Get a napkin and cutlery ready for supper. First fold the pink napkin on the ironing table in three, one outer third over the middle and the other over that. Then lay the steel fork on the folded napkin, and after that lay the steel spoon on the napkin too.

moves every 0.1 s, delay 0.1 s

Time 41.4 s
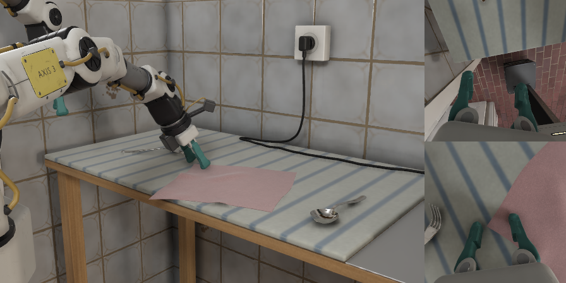C514 R490581510543586528554500416042e443517423 L413552511509599504537500407072e378467443

R502501495
R502501495500500500492
R503501495
R503500495500500500495
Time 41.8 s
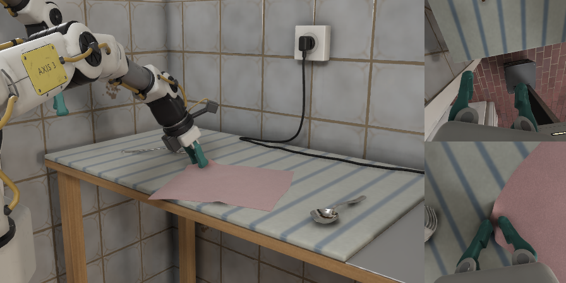C514 R491582508542586527554500416007e443515423 L413552511509599504537500407072e378467443

R503501495
R502500496
hold
hold
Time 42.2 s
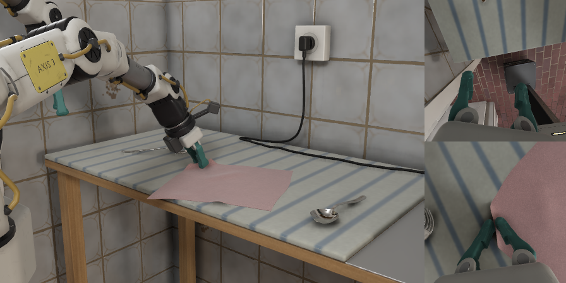C514 R492582507542586527554500416002e443514422 L413552511509599504537500407072e378467443

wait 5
R503493488501500505500
R505486478501500510500
R508481471501499513500
R510482469500497513500
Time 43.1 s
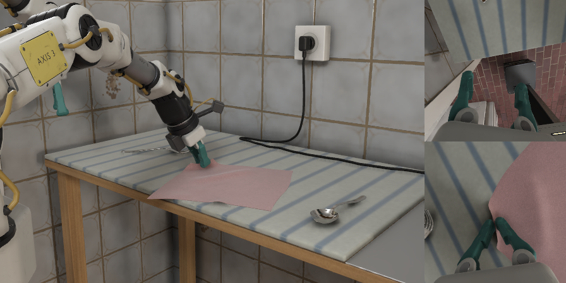C514 R493580503537589528554504416002e445507420 L413552511509599504537500407072e378467443

R514486470499492513500
R517491473498487512500
R520494477499483510500
R521495481501482508500
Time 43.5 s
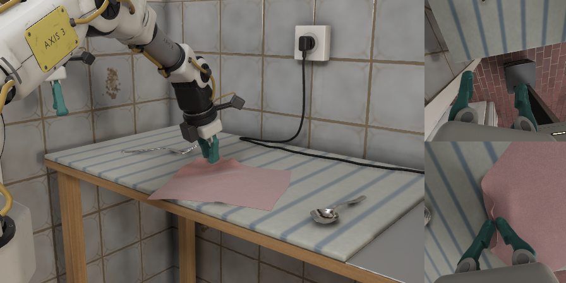C514 R498575492519594530561513422002e454496412 L413552511509599504537500407072e378467443

R520495486503482506500
R519496490505482505500
R518497493506481504500
R518497494506481503500
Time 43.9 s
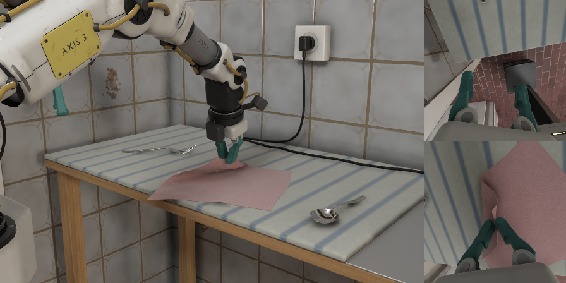C514 R506573486502594535577521440002e466497405 L413552511509599504537500407072e378467443

R518497497506482500500
R516498499506483498500
R514499502506484495500
R513499504506484492500
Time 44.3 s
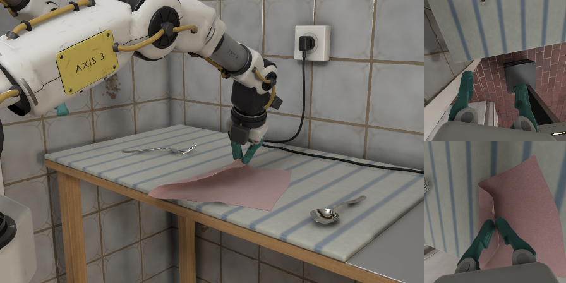C514 R513573485491591541589525463002e474503402 L413552511509599504537500407072e378467443

R511500507507484490500
R511500508507485490500
R509499508509486492500
R506499509511486494500
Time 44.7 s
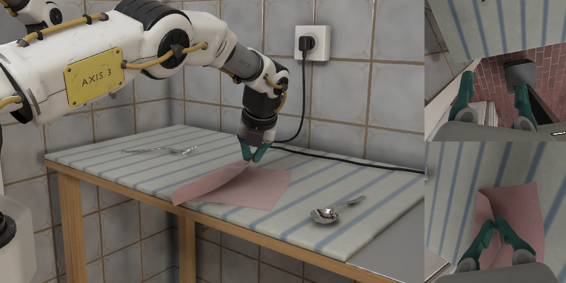C514 R518573488492588547598516486002e477508402 L413552511509599504537500407072e378467443

R504498510512486495500
R503499509512487495500
R501499506508492497500
R500499501504497499500
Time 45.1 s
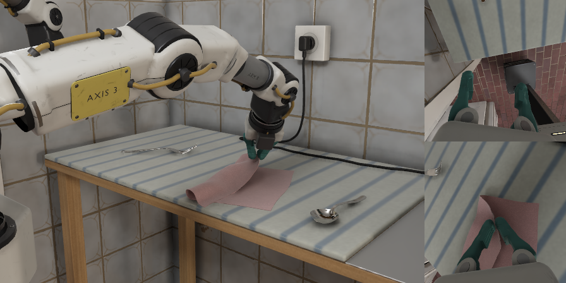C514 R520573493488581558599509508002e480514401 L413552511509599504537500407072e378467443

hold
hold
hold
hold
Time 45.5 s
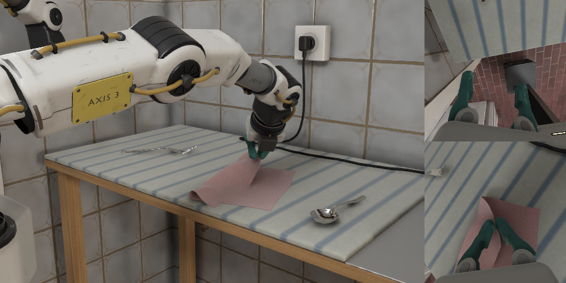C514 R520573493487579561599508511002e480514400 L413551511509599504537500407072e378467443

R499499499
R498499500
hold
hold
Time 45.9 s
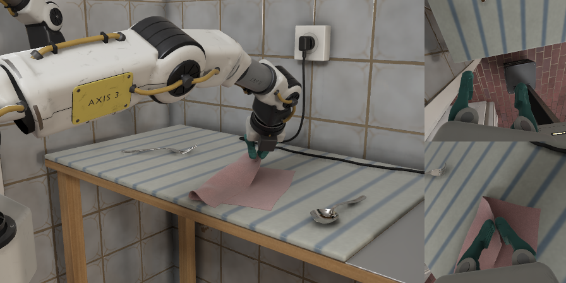C514 R520573493487579560599508511002e480515400 L413552511509599504537500407072e378467443

hold
hold
hold
hold
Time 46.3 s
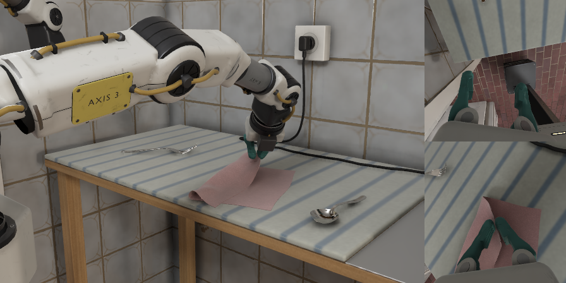C514 R520573493487579560599508511002e480515400 L413552511509599504537500407072e378467443

hold
hold
hold
hold
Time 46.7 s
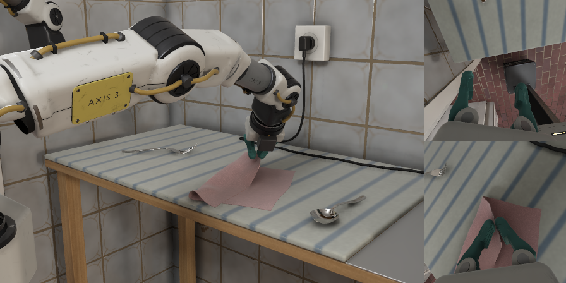C514 R520573493487579560599508511002e480515400 L413552511509599504537500407072e378467443

hold
hold
hold
hold
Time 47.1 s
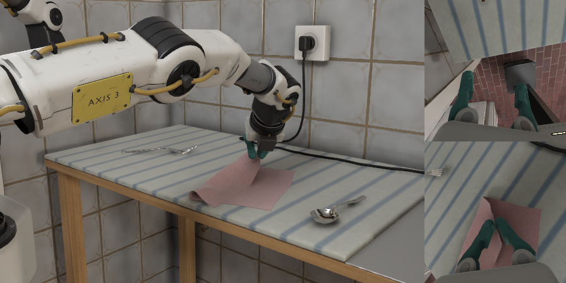C514 R520573493487579560599508511002e480515400 L413552511509599504537500407072e378467443

hold
hold
hold
hold
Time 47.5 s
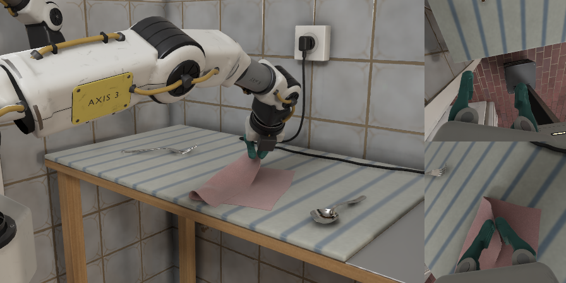C514 R520573493487579560599508511002e480515400 L413552511509599504537500407072e378467443

hold
hold
hold
hold
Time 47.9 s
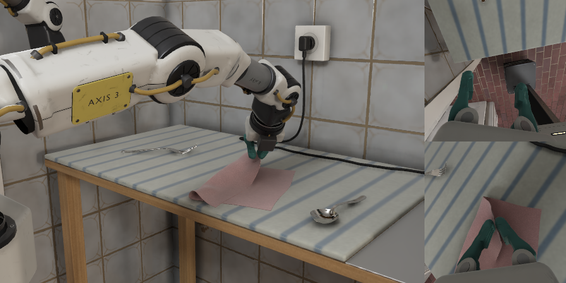C514 R520573493487579560599508511002e480515400 L413552511509599504537500407072e378467443

hold
hold
hold
hold
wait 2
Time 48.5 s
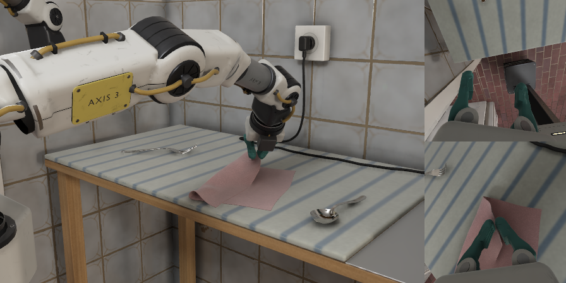C514 R520573493487579560599508511002e480515400 L413552511509599504537500407072e378467443

hold
hold
hold
hold
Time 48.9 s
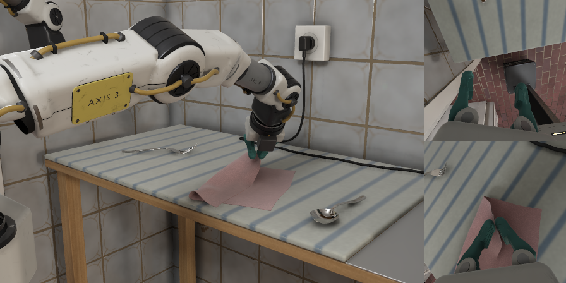C514 R520573493487579560599508511002e480515400 L413552511509599504537500407072e378467443

hold
hold
hold
hold
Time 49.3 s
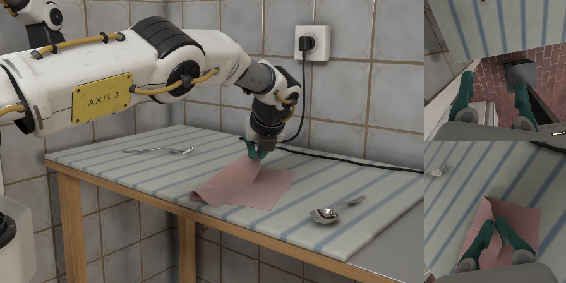C514 R520573493487579560599508511002e480515400 L413552511509599504537500407072e378467443

hold
hold
hold
hold
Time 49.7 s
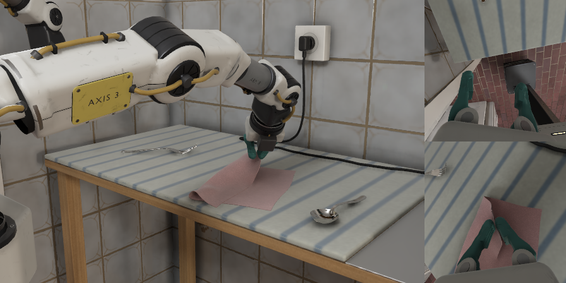C514 R520573493487579560599508511002e480515400 L413552511509599504537500407072e378467443

hold
hold
hold
hold
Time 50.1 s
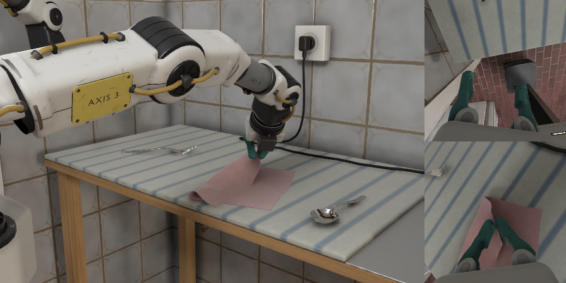C514 R520573493487579560599508511002e480515400 L413552511509599504537500407072e378467443

hold
hold
hold
hold
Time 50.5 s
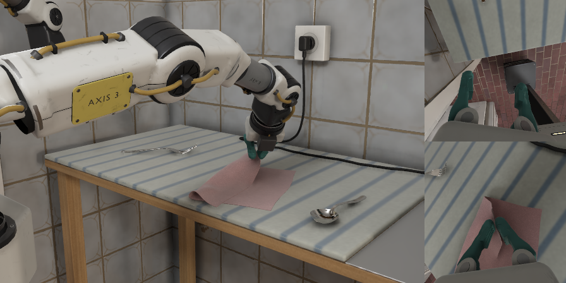C514 R520573493487579560599508511002e480515400 L413552511509599504537500407072e378467443

hold
hold
hold
hold
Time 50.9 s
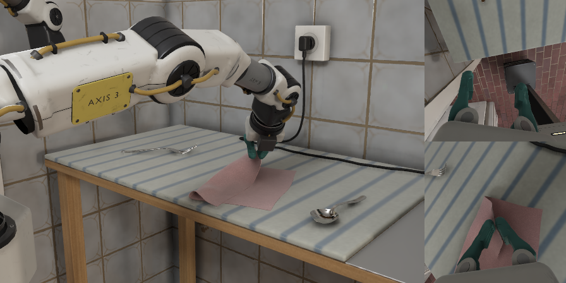C514 R520573493487579561599508511002e480515400 L413552511509599504537500407072e378467443

hold
hold
hold
R495501508503501500500
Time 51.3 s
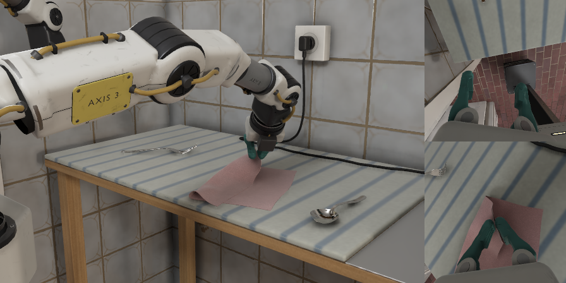C514 R520573493487579560599508511002e480515400 L413552511509599504537500407072e378467443

R490504517504502499500
R487507519
R488507514501501498515
R493504506
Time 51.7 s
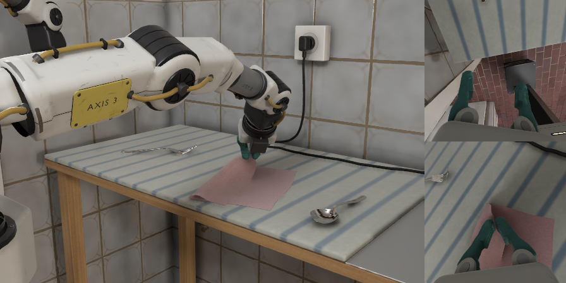C514 R517575500489577563599507509002e478517403 L413552511509599504537500407072e378467443

hold
hold
hold
R499499499
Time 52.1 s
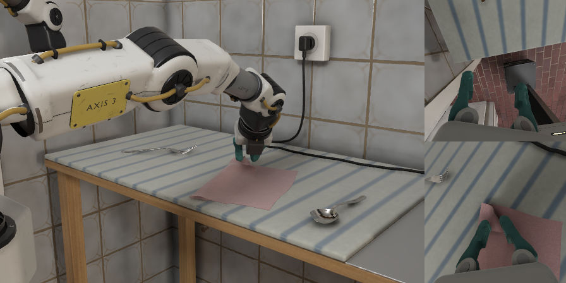C514 R516576501490577563599506509017e478518404 L413552511509599504537500407072e378467443

R499498498
R500491493
R501484486
R502479482
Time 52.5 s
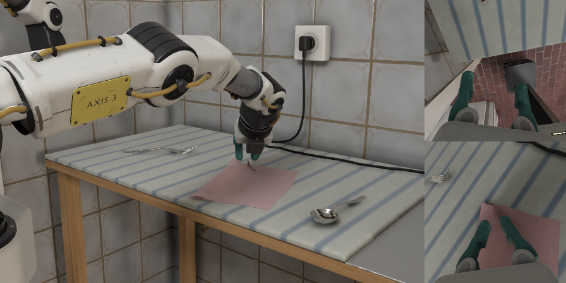C514 R516574499490577563599506509017e478516403 L413552511509599504537500407072e378467443

R502480482499500500500
R501486488
hold
hold
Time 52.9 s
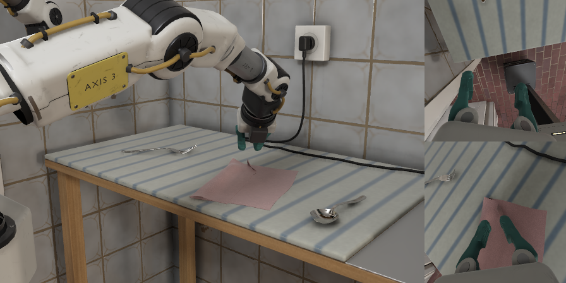C514 R517568494490577563599505509017e480507398 L413551511509599504537500407072e378467443

hold
hold
R497491495497507502500
R495484490494513503529
R495483484492517504500
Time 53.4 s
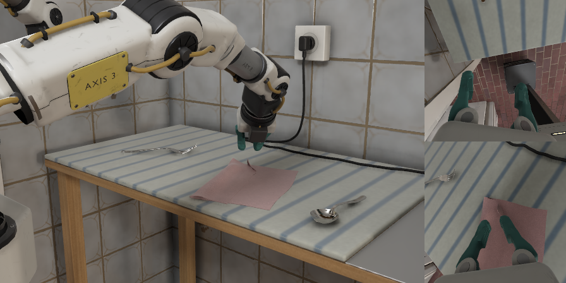C514 R516567493491578562600507506017e479505398 L413552511509599504537500407072e378467443

R497490479491517504500
R500497475491517504500
R502502472491517504500
R504504470491517504500
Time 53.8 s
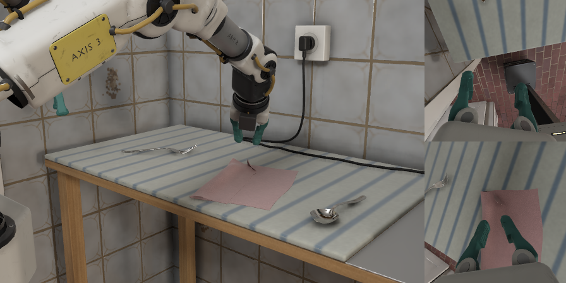C514 R515563486501584554598511481029e474494396 L413552511509599504537500407072e378467443

R504504470491517504500
R503504470491517505500
R503504470491517505500
R503504470491517504500
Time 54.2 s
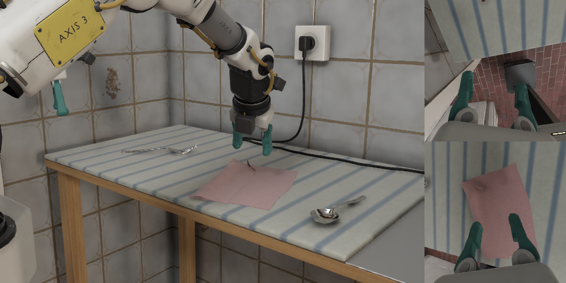C514 R517564474507590543589513457046e469487394 L413552511509599504537500407072e378467443

R503504470491518504500
R502505470491518504500
R502506471491517504500
R502508472491517505500
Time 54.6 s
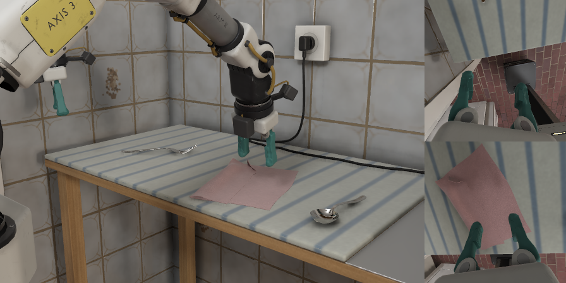C514 R518566463511595530575512435046e466484393 L413552511509599504537500407072e378467443

R502510472491517505500
R502512472490517505500
R502512474491517504500
R502513475491516504500
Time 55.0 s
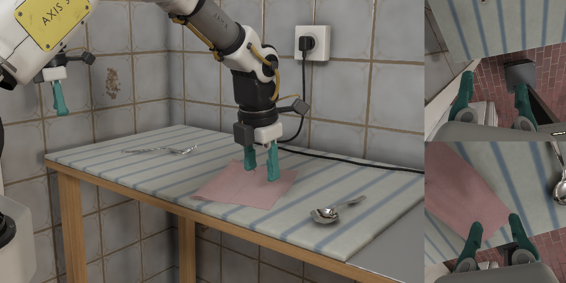C514 R519570452510598515557507418046e464483394 L413552511509599504537500407072e378467443

R501512477492515503500
R500508485495509502500
R500503494498504501500
hold
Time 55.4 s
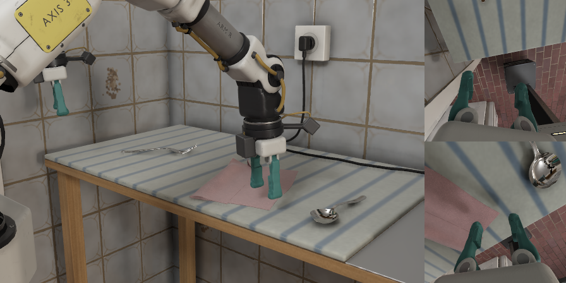C514 R520575444507600504540501408046e465485396 L413552511509599504537500407072e378467443

hold
hold
R500507502
R500515505
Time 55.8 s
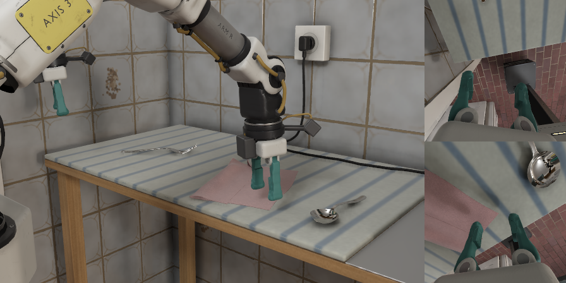C514 R520576443507600503539500408046e465485396 L413552511509599504537500407072e378467443

R500518505500499500500
R500514503
R499507500
R499502499
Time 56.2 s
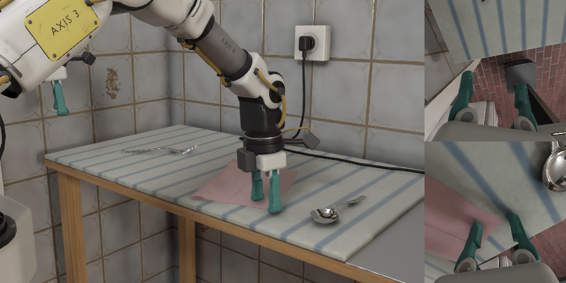C514 R520582445507600503540500408046e467489398 L413552511509599504537500407072e378467443

hold
hold
R499501499499500500490
R499501500
R498501502500500500480
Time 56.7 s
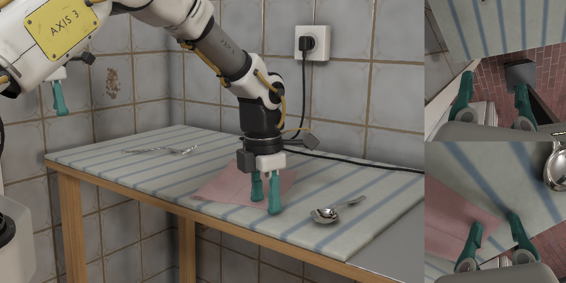C514 R520582445507600503540500408045e467489399 L413552511509599504537500407072e378467443

R498501503
R498501503500500499490
R498501503
R498501502499500500492
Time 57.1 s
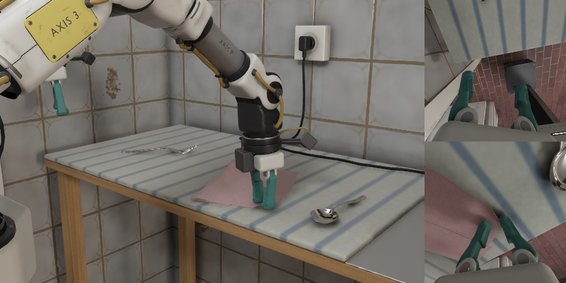C514 R519582447507600504540500408016e466490399 L413552511509599504537500407072e378467443

R498501503
R498501503500500500495
R497501503
R497501503
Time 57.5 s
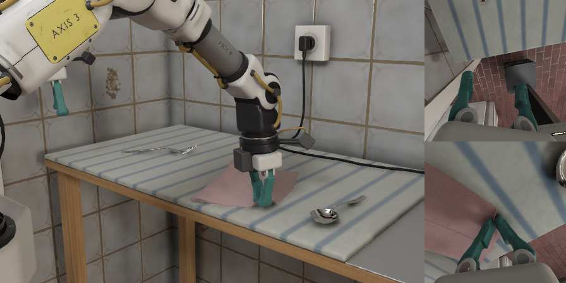C514 R519583449507600503540500408002e466490400 L413552511509599504537500407072e378467443

hold
hold
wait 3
R498493509501500498500
R495484519502500497500
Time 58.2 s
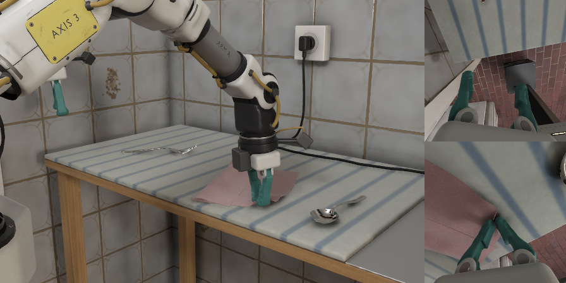C514 R518583449507600503540500408002e466491400 L413552511509599504537500407072e378467443

R492479526503498495500
R489480527502496494500
R485486526501491493500
R483492525500486492500
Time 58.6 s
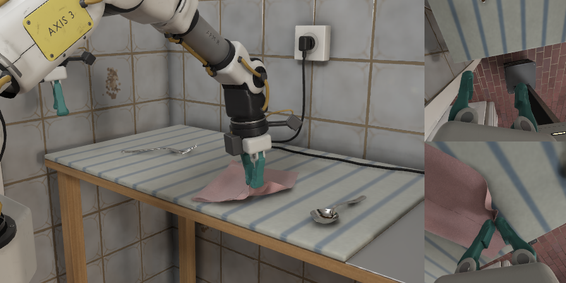C514 R516576459513599506542500409002e462489403 L413552511509599504537500407072e378467443

R482495521499483491500
R482496516497483491500
R482496511496483491500
R483497507495483492500
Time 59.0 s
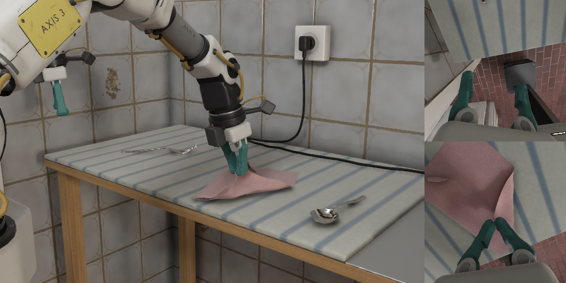C514 R509574468523597508560492421002e456488406 L413552511509599504537500407072e378467443

R483497505495482492500
R484498504495483492500
R484497502495483492500
R485497500494484492500
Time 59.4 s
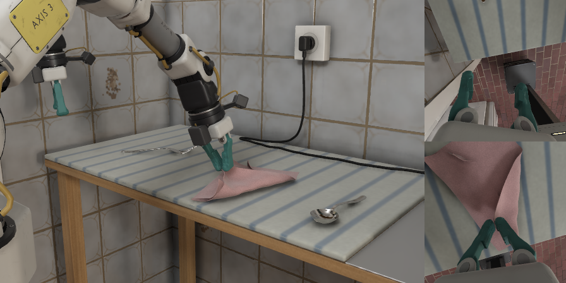C514 R501573471533594508578478441002e449486407 L413552511509599504537500407072e378467443

R486498497493484493500
R487499495492484493500
R487499494492484493500
R487499493491484493500
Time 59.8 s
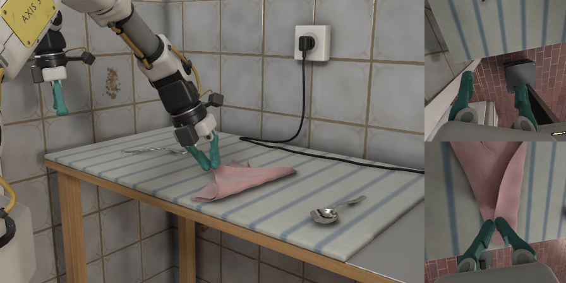C514 R496572470540591508585466460002e445484406 L413552511509599504537500407072e378467443

R488498491491484494500
R488498489491483495500
R487498486492483497500
R488497484492485498500
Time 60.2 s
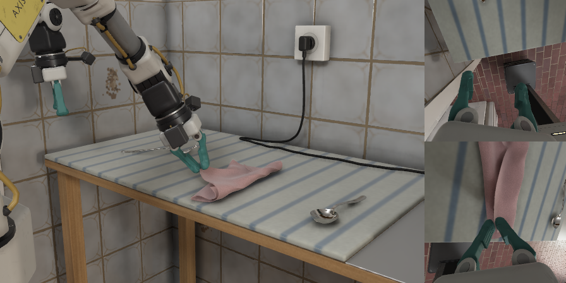C514 R491572467546589507588455485002e440481405 L413552511509599504537500407072e378467443

R492498488495490499500
hold
hold
hold
